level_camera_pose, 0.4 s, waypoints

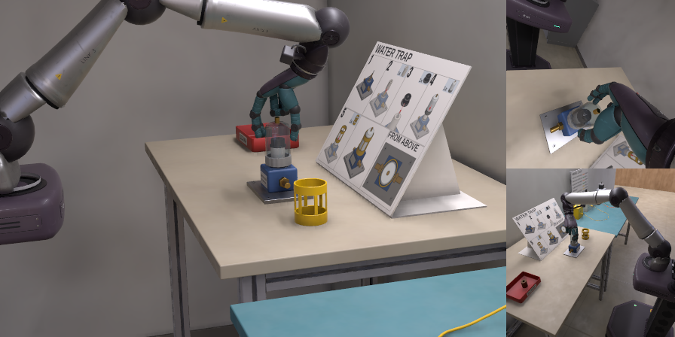R 34 371 1628, 0 100 0, -82 0 58, 62, tips 15 8 124, 24 86 126, 6 85 126, -10 40 66, -21 39 60. Base. Camera 494, -1 26 96, 100 3 0
R509593657500600500418500558062t500500500i500500500m500500500r500500500l500500500 B500500500

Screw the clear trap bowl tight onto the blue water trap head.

R509593657500600500419500558052t500506500i500495500m500495500r500501500
